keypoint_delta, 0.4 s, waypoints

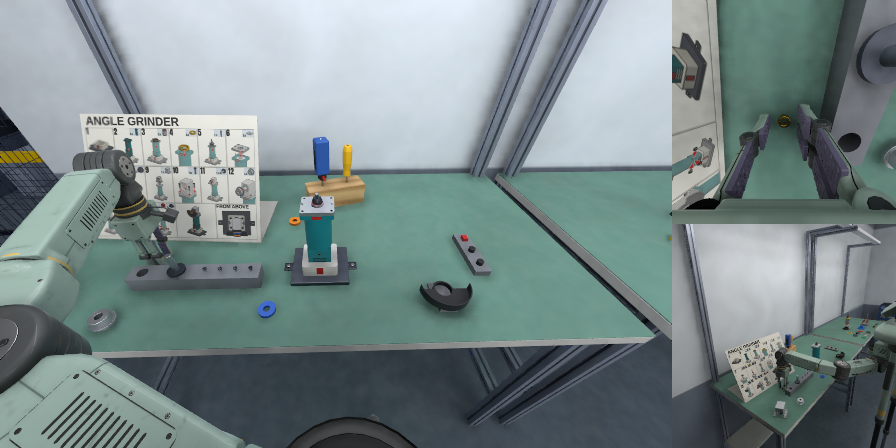R -446 462 438, 0 100 0, 11 0 -99, 34. Base. Head 9 39. Camera 482, 0 63 78, 100 0 0

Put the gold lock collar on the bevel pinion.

R501500500503500467495500534 B500500500
